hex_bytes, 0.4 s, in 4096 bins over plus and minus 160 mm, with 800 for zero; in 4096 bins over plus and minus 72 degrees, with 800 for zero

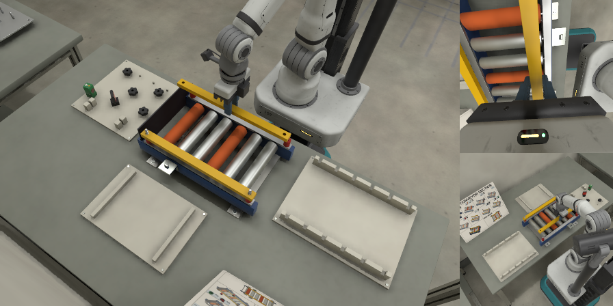R 20 746 645, -1 100 -1, 54 1 84, 23. Base. Camera 1722, 2 84 55, 100 -2 0

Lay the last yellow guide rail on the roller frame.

7D9978863800800800E10800800800
